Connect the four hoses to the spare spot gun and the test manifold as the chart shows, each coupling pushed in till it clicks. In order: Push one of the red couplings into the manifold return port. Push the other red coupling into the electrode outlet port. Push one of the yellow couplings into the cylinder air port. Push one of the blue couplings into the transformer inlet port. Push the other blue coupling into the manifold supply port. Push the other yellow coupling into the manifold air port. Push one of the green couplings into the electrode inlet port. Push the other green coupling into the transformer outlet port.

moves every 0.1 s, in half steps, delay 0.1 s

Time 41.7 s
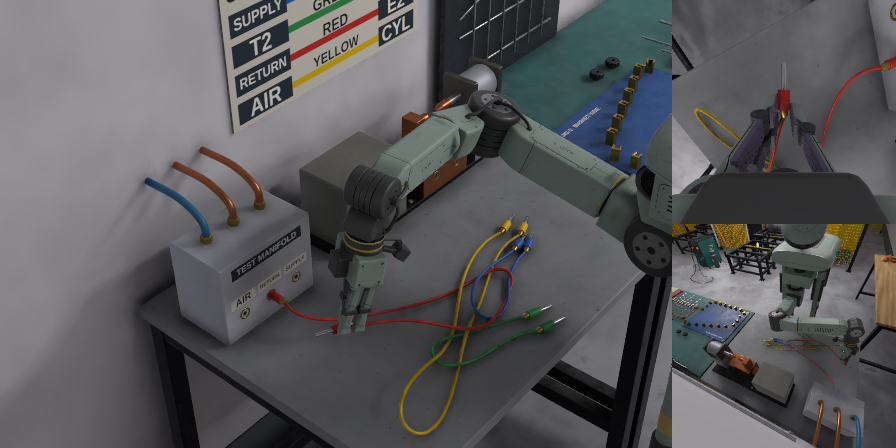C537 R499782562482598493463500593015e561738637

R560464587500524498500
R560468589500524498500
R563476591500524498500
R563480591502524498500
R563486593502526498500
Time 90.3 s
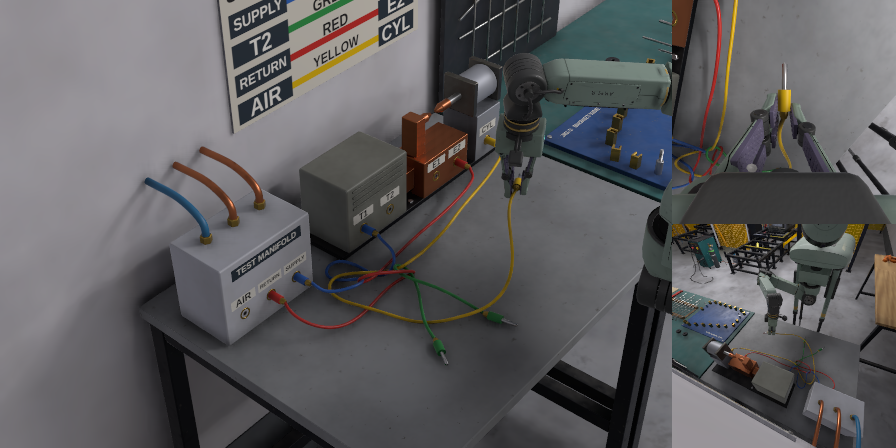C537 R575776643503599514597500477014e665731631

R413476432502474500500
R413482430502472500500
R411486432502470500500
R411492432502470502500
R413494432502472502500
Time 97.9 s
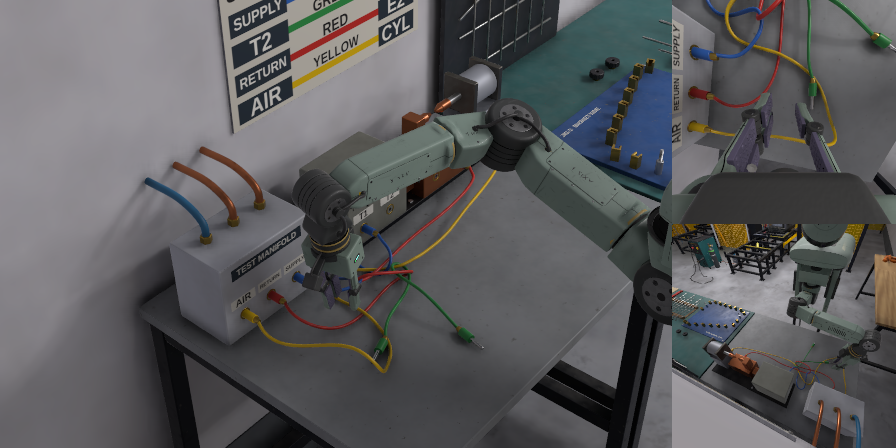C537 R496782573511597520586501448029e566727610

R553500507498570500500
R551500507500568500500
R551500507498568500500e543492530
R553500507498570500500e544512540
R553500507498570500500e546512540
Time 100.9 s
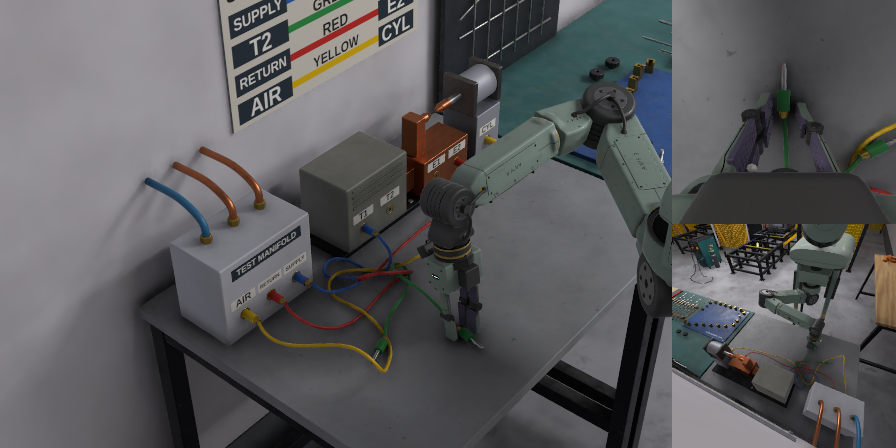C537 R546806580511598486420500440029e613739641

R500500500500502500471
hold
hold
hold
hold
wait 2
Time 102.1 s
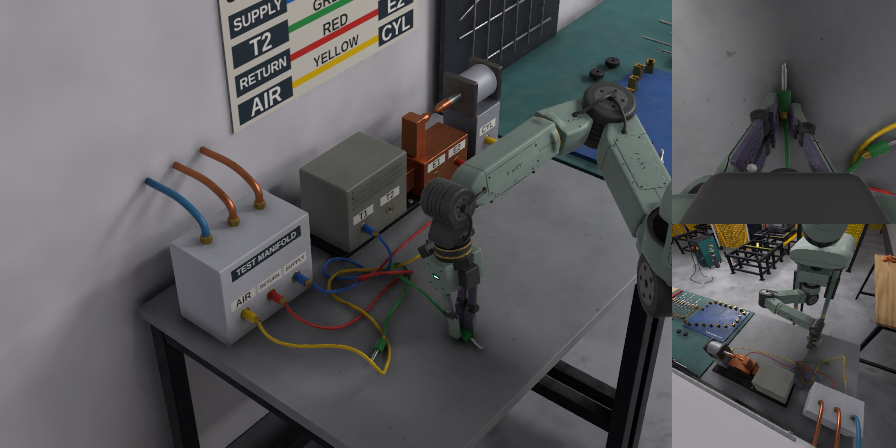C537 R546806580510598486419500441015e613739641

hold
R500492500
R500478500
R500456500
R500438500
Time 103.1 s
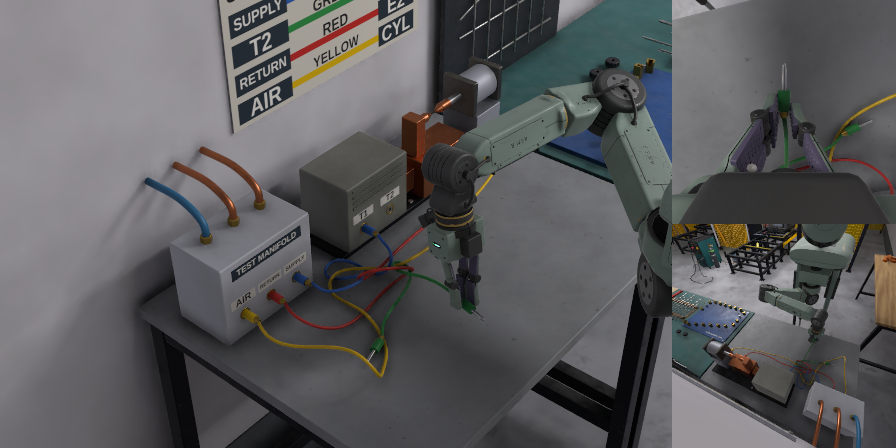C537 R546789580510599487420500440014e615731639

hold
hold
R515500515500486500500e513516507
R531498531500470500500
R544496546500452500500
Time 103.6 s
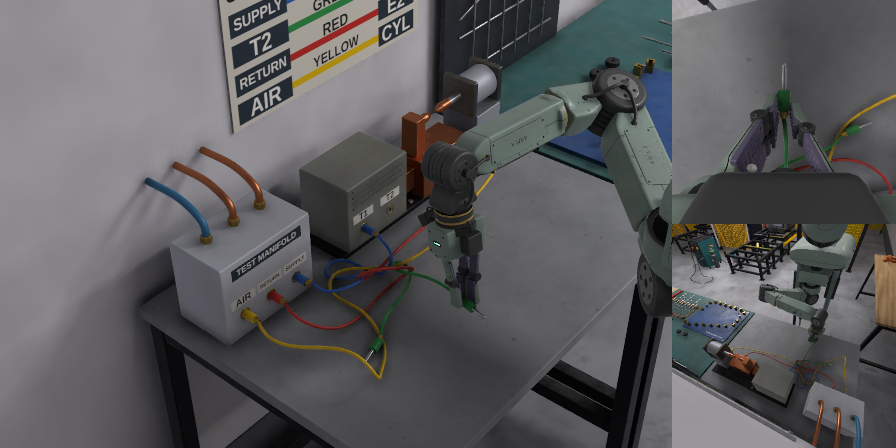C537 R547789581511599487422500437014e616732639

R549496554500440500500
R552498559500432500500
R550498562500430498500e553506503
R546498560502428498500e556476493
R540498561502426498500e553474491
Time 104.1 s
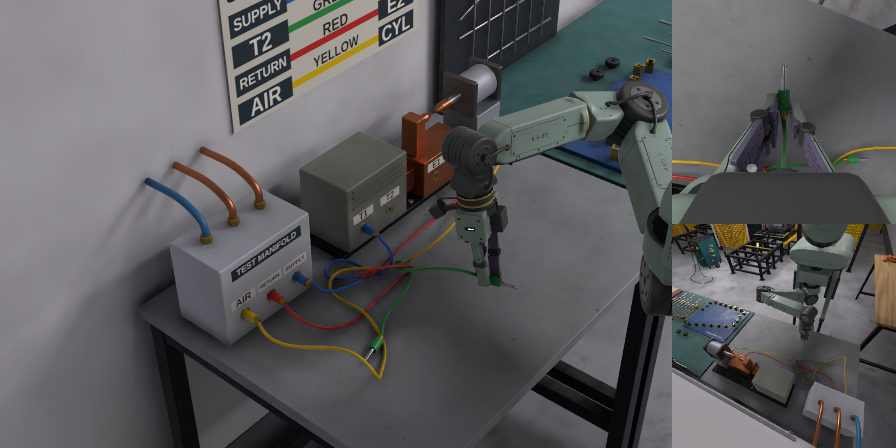C537 R559788595515599493464499407014e628739642

R536498563502426500500e551482489
R530498564502428500500e547492492
R526498564502426500500e547486488
R522500562500428498500e543492490
R520500562502428498500e543500492
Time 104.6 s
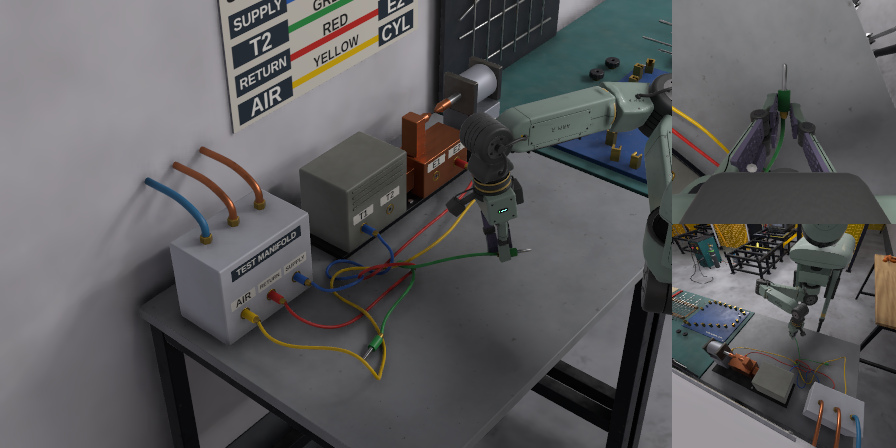C537 R567788612517598505528500404014e642735640

R518500565502426500500e547494488
R516498563502426500500e547504490
R516498563500428500500e545516492
R514502565500426500500e547504486
R512502567502426500500e547506486
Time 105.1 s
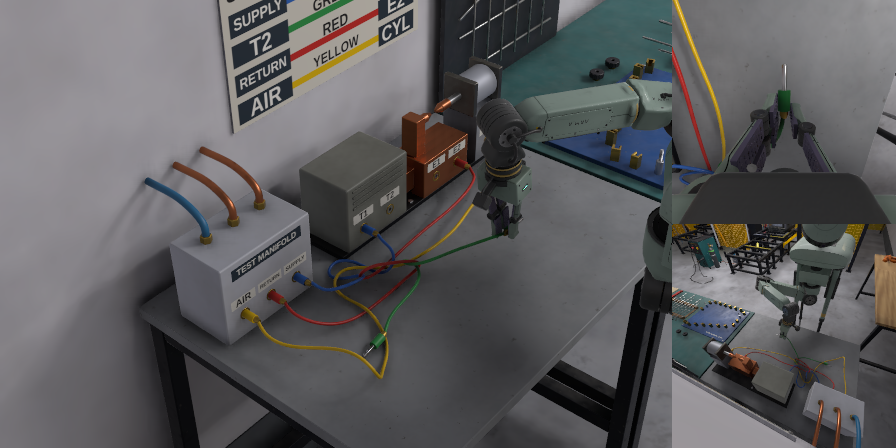C537 R571788628511598515580500440014e653736638

R508500568502426500500e539522492
R506502570502426500500
R503506572502426500500
R499508572502428500500
R489510573502428500500
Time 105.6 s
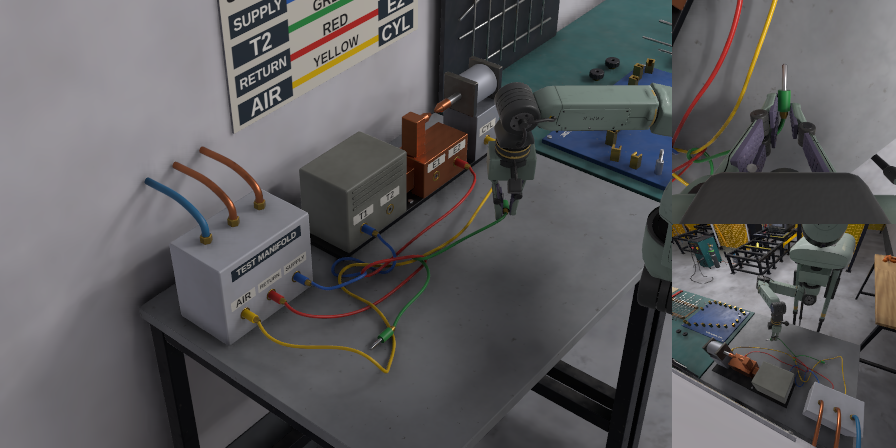C537 R573789645499598519600500503014e663742636

R481514576502426500500
R472518571502430502500
R468518569502434500500
R466518561504446500500
R465516551504460500500
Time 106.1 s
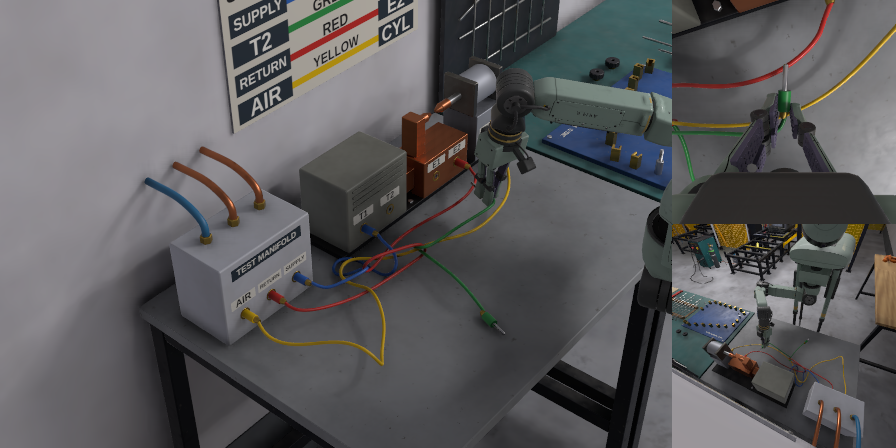C537 R566793663488598514580501560015e661751638

R462514546502476500500
R464512542
R477508530502498500500
hold
hold
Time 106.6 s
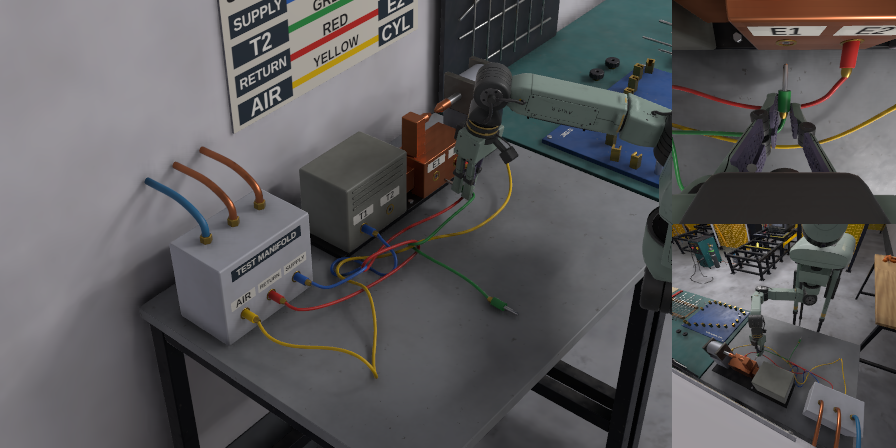C537 R557796673485598512567501574015e652754642

hold
hold
hold
hold
hold
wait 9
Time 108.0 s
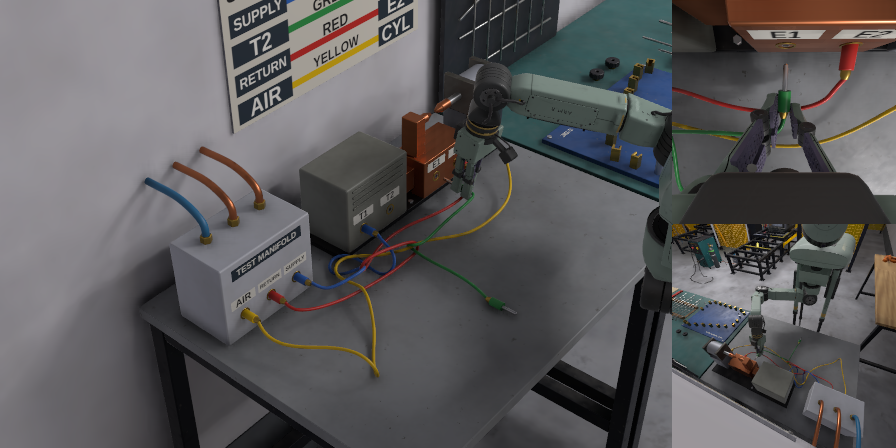C537 R557796673485598513567501574015e652754642

hold
hold
hold
hold
hold
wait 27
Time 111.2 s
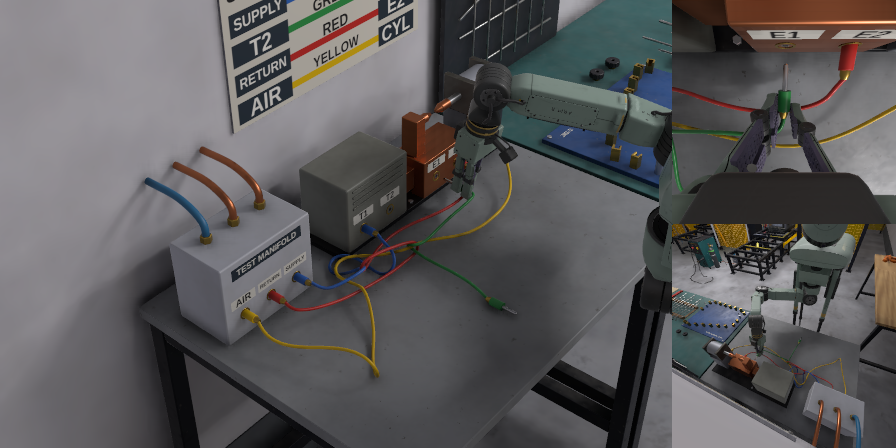C537 R557796673485598513567500574015e652754642

hold
hold
hold
hold
hold
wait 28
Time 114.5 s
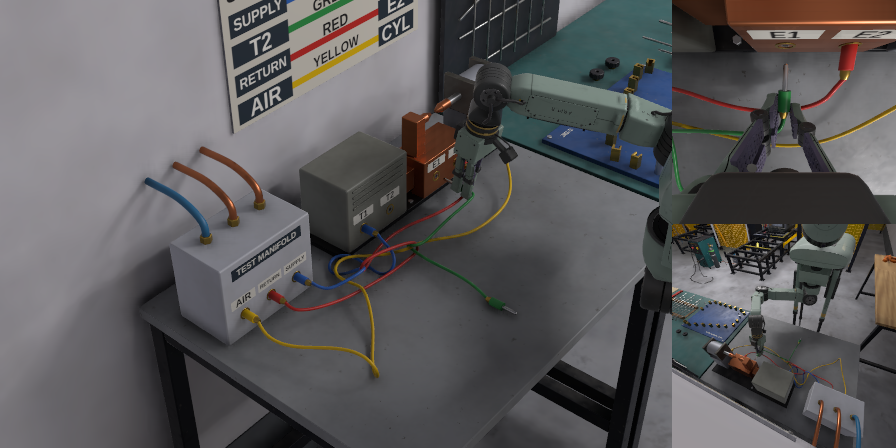C537 R557796673485598513567500574015e652754642

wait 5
R493498513498494496500
R486498521495490492500
R486500521495492492500
R490500517
R491500515
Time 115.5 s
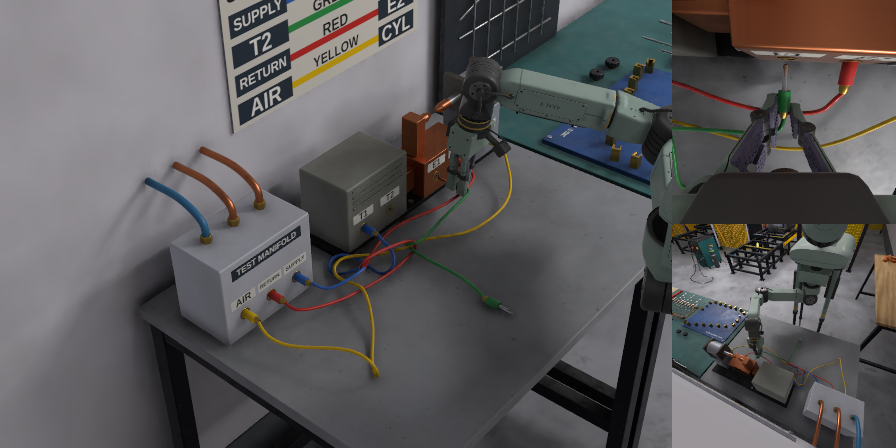C537 R554796676488599509563501577015e647753643

R492500517
R486500521
R482500524
R488500517
hold
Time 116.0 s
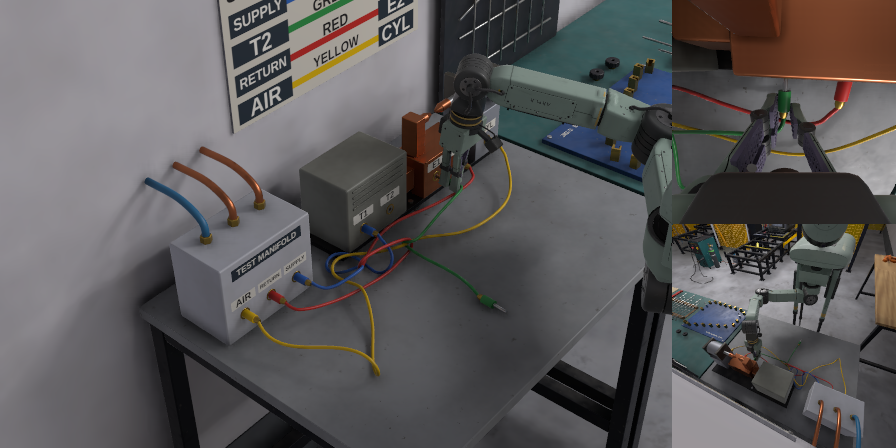C537 R551796679489599509563501577015e642752644

hold
hold
R499500506502500500510
R499500506502500500509
hold
hold
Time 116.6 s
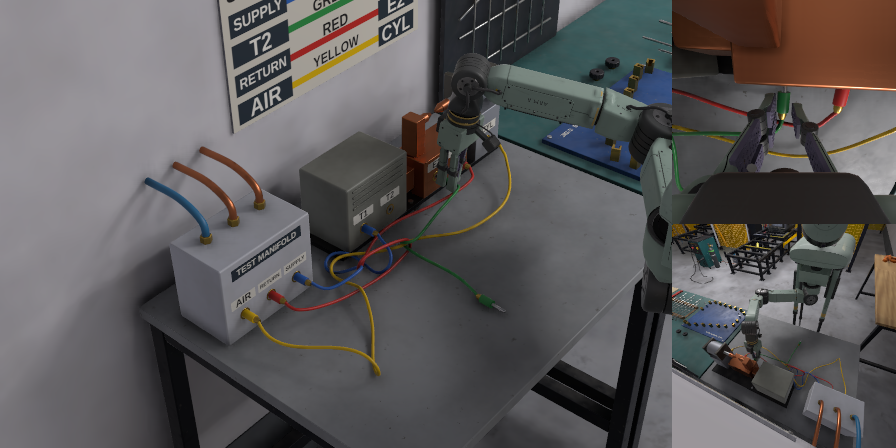C537 R550796680489599509563500577023e641752644

R502504500505504506500
R506510497511508513500
R506510495513508515476
hold
hold
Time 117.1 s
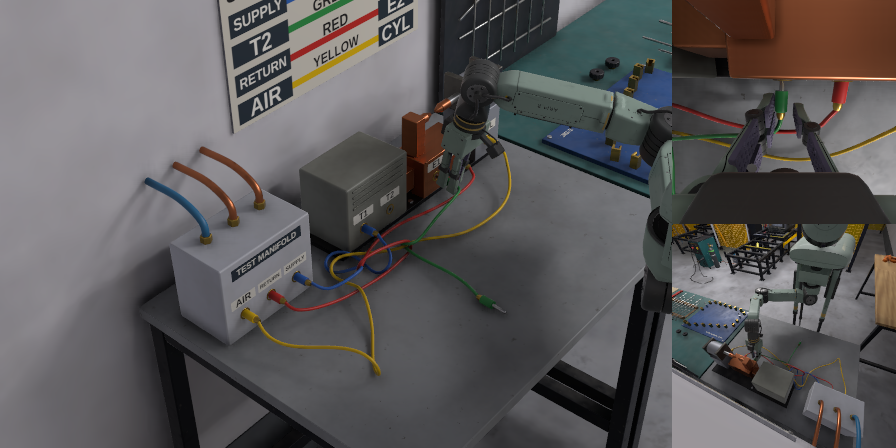C537 R551797680482597516566500575021e647754643

R504504502500502500500
hold
hold
hold
hold
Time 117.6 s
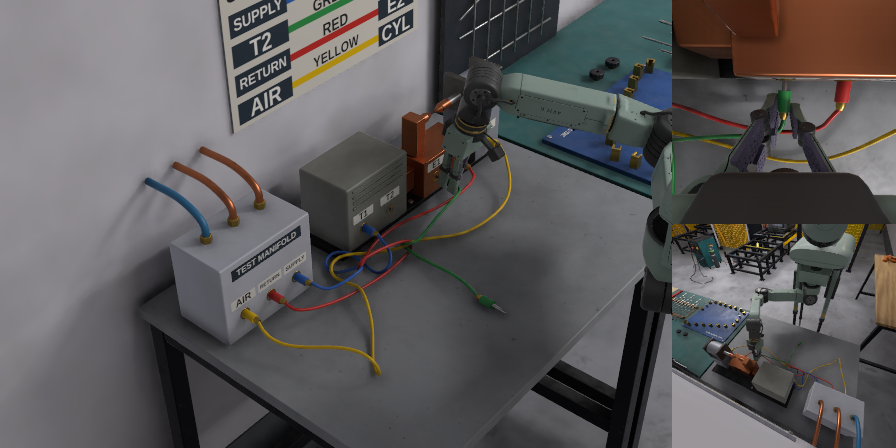C537 R550797679481597517566500575014e647754643

hold
hold
R503502506498500496500
R497502512495498494500
R488502521500498498500
R479502530
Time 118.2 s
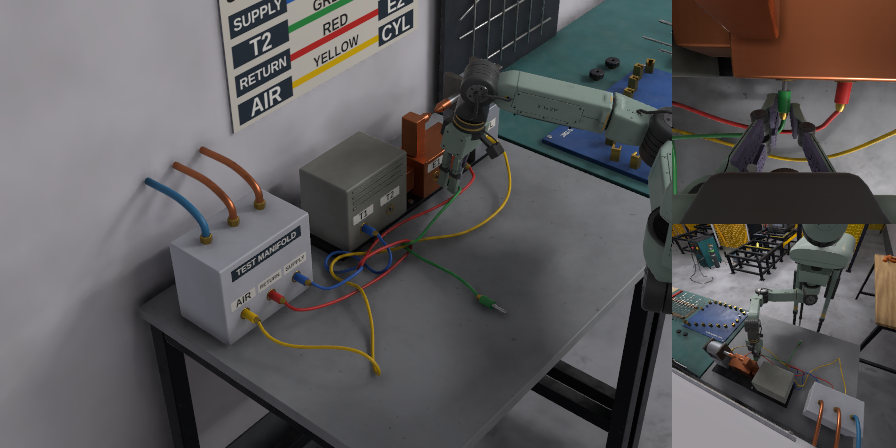C537 R550797679484598513565501576014e645754643

R477502530
hold
R495500513
R501500508502502502500
R503500506502502500500
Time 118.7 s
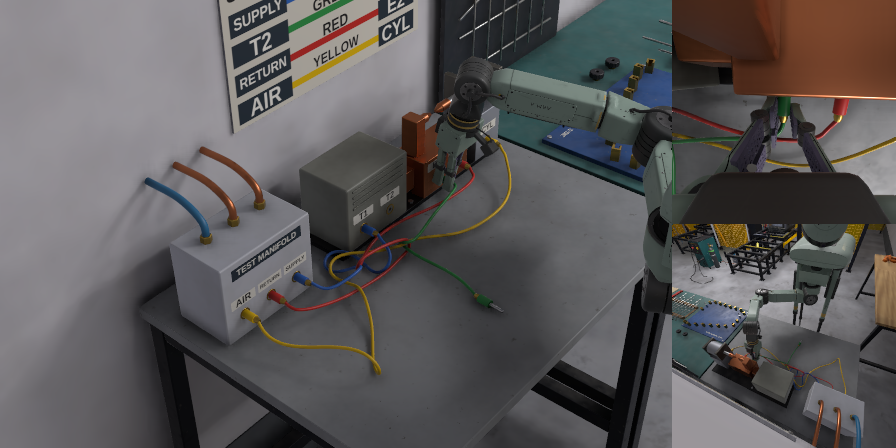C537 R548797681483598514564500577014e642754644

R504500504
hold
R504500504500502500500
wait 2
R506500503500502498510
hold
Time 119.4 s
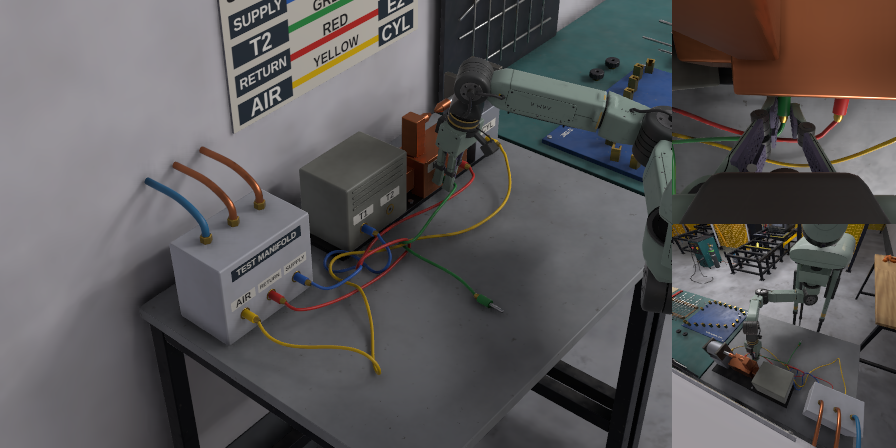C537 R548797681483598514564500577014e643754644

hold
hold
R500502498500502500500
R503504494502504502500
R507506489504508504500
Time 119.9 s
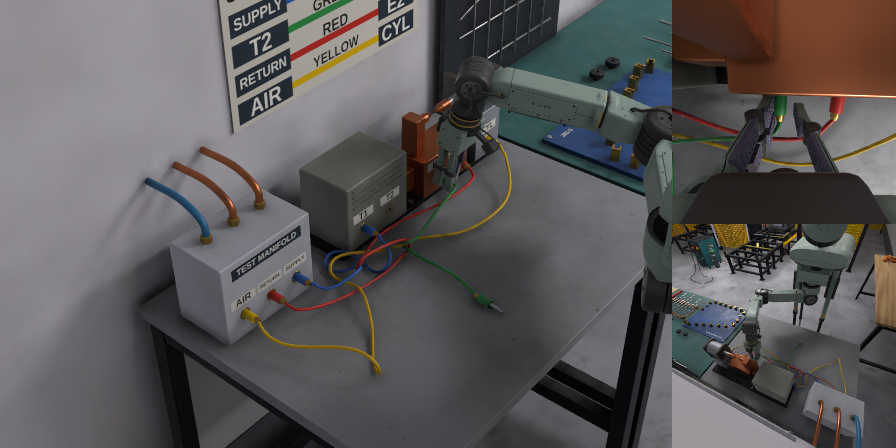C537 R549797682484598514565500576024e643753644

R507504491
R505504493500502500476
R502504496498500500500
hold
hold
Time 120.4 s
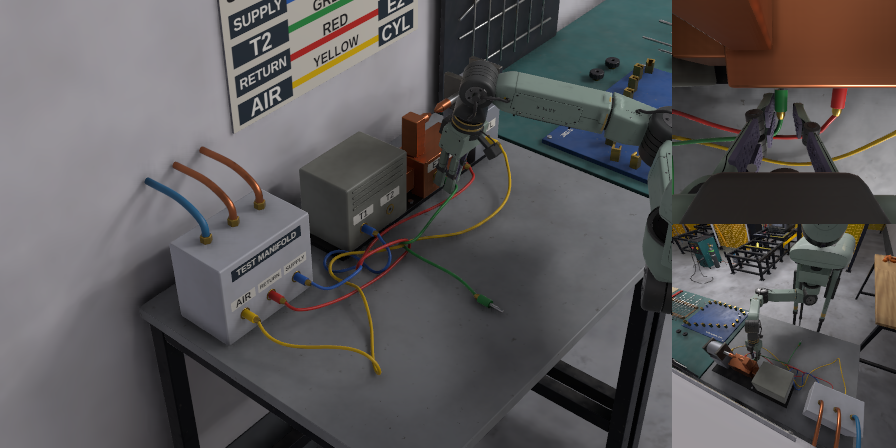C537 R549797681482597517567499574021e645754643

hold
hold
hold
hold
hold
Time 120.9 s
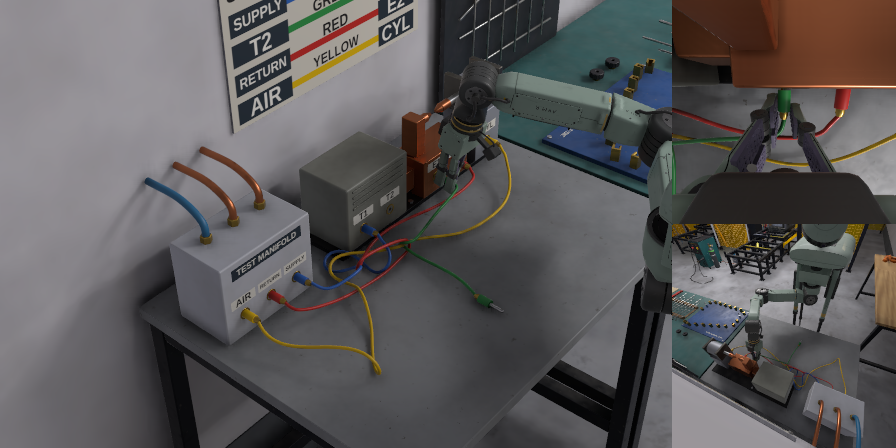C537 R549797680482597516566500575014e645754643

hold
R504500504498500496500
R503500508
R495500514
R490502521502500500500
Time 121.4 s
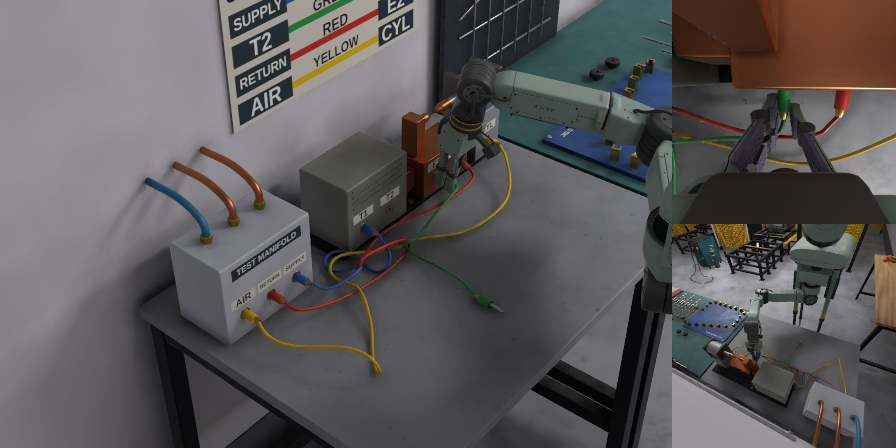C537 R549797681483597515566500575014e644754644

R488502521
hold
R499500510
R507500505502504500500
R508498501
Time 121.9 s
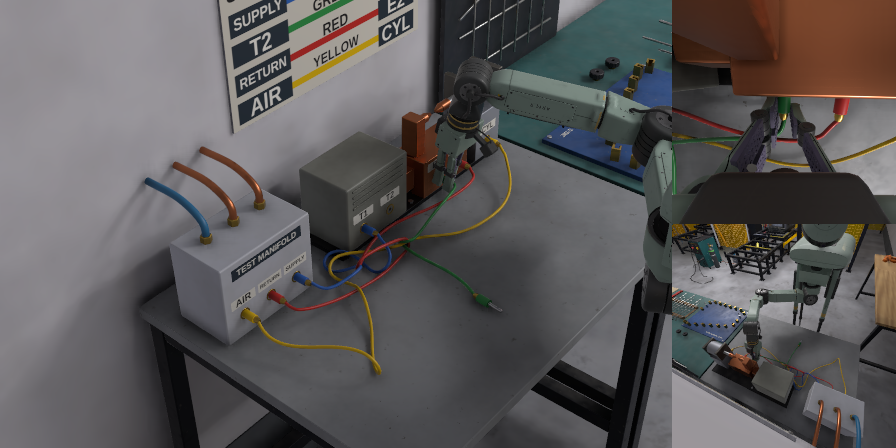C537 R548797681484598514565500576014e642754644

R510498499500502498500
hold
hold
R506500503
R501500508500502500500
R495500514502502502500
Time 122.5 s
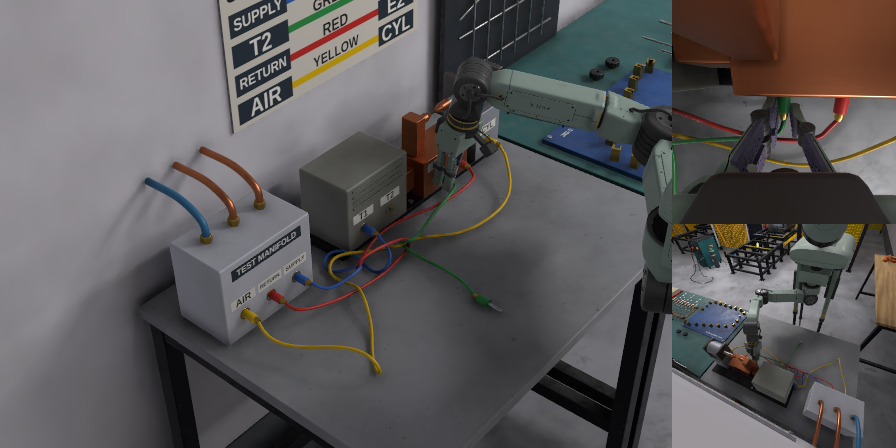C537 R548797681484598514565500576014e642753644

R490500519
R488502521504502504500
hold
R499500512504502502500
R508500503502502500500
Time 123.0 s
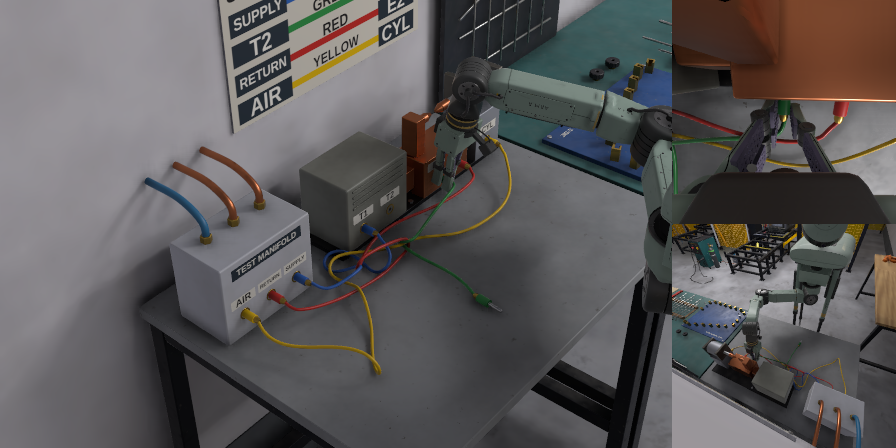C537 R548797682484598513565500576014e641754644

R510500501
R512500499500502500500
hold
hold
R510498499500502496515
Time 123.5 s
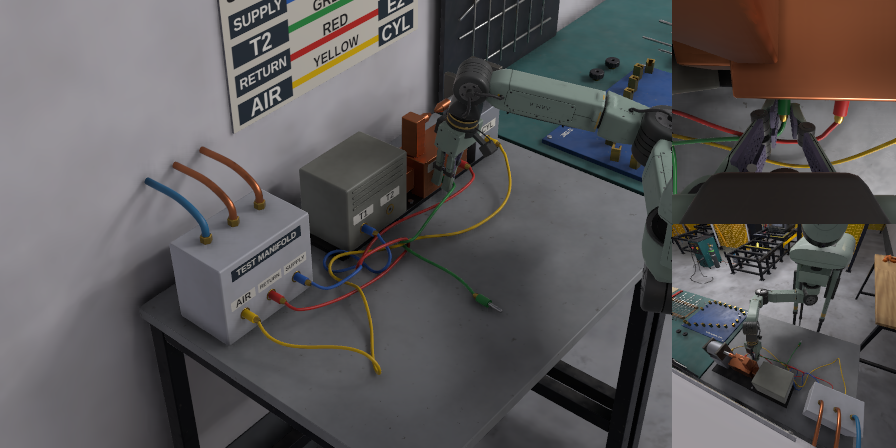C537 R548797682483598514565500576014e642753644

hold
hold
hold
hold
hold
R505490493
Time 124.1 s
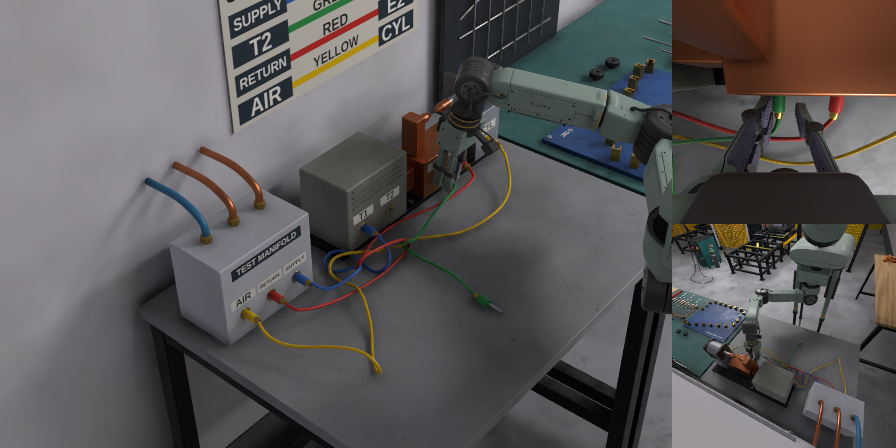C537 R549797682485598514566499575029e643753644

R511468487e508494497
R518452478498504500500e516484495
R529444469498512500500e523474492
R538440458498524498500
R542446450496540498500
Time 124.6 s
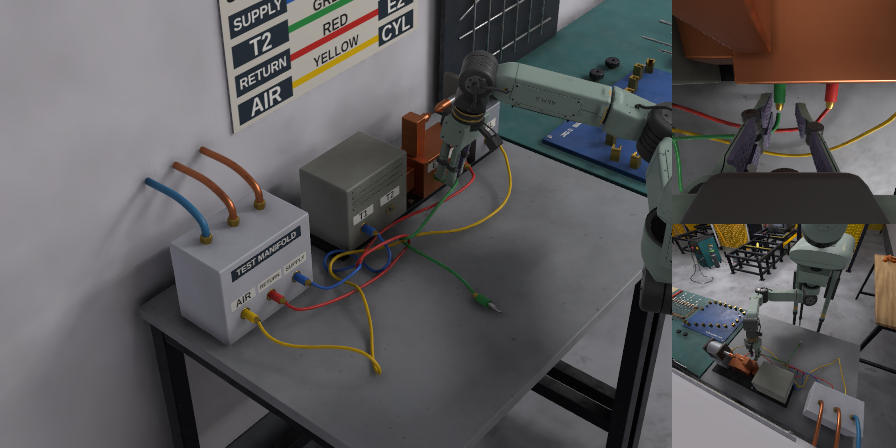C537 R551791680484597516569499572029e645751643

R538452438494554497500
R531454425492564497500
R517464426494570499500
R502496440494572499500
R499500444494572499500
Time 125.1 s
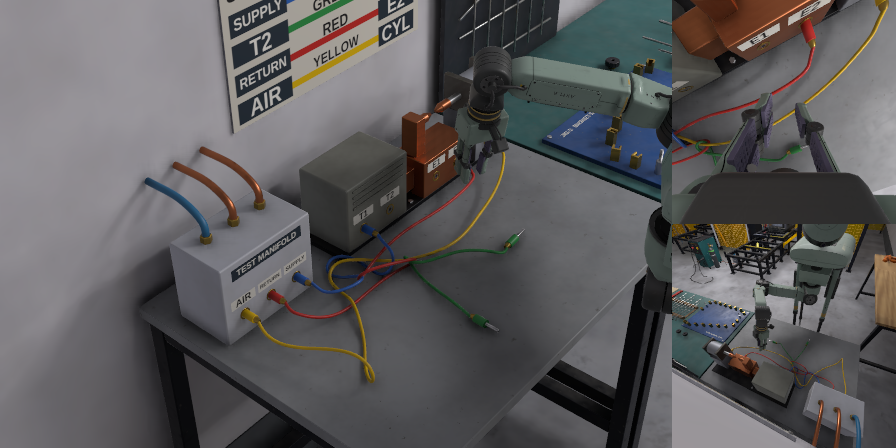C537 R559782666493597521595500532029e650742640

R499496442496572498500
R497496444498574498500
R497498446498574498500
R497498446498572500500
R497500448498572500500
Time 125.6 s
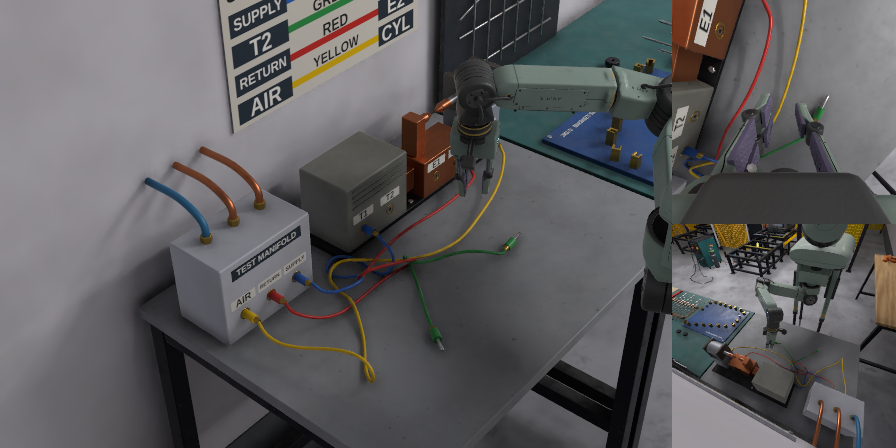C537 R559782652507598519595499468029e644734639

R495500448500572500500
R495498450500570500500
R495498446500572502500
R495500448498572502500
R495502448498572500500
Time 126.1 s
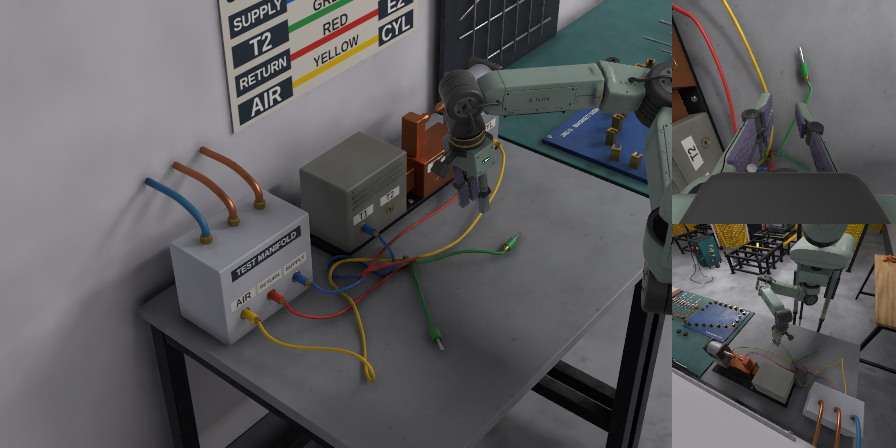C537 R558782639516598511556500417029e638728638

R495502448500574500500
R495502446500572500500e491486495
R495500444500572502500e494508505
R493502444500572502500e496510504
R493506442500572502500e496510504
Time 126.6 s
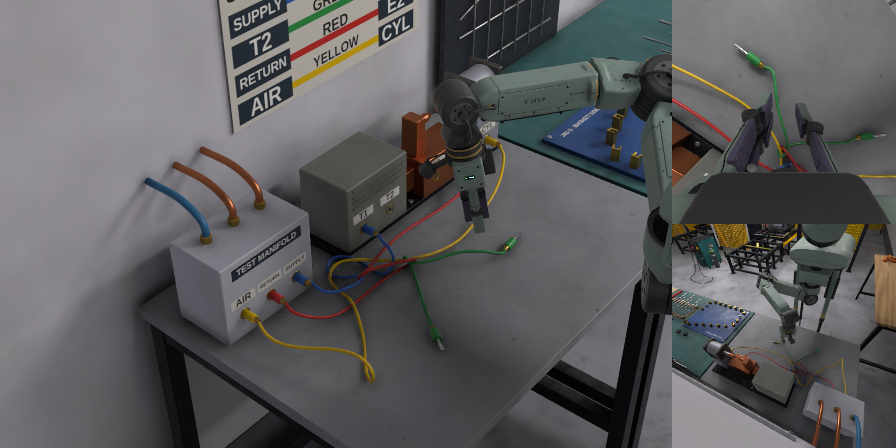C537 R557782625519598499495500400029e635724637

R494506440500570500500e499512506
R494510438500570500500e499520510
R495516444500564500500e499522510
R496522454500554500500e503518508
R498528462500538500500e499530512
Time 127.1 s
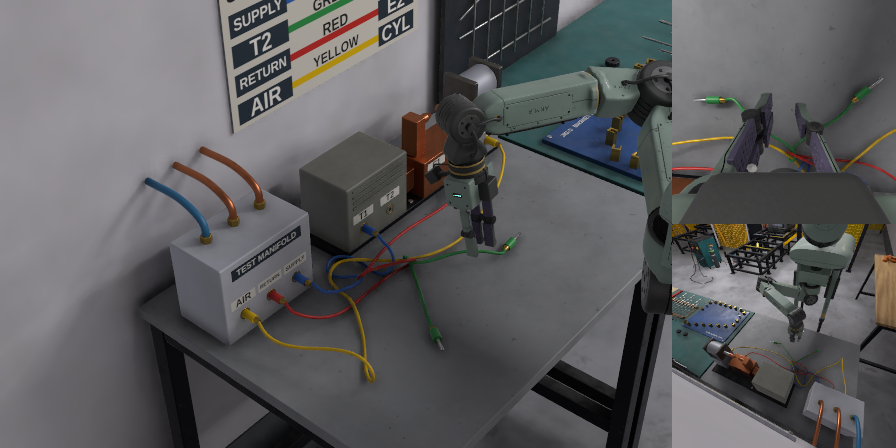C537 R555784609515598489438501422029e634728638

R501536470500520500500e497540516
R500532480500508502500
hold
hold
R500500500
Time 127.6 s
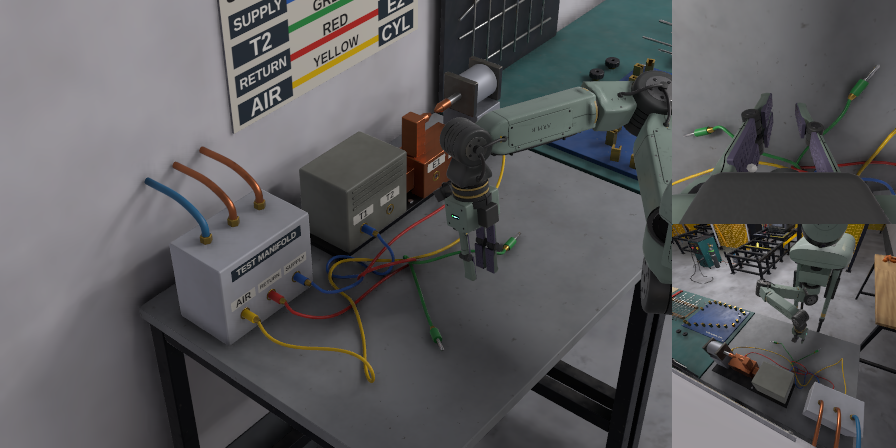C537 R555791603512599487424501435029e634734641

hold
hold
R505496512498496500500
R512492523498488500500
R517490531498476500500
R517488533500462500500
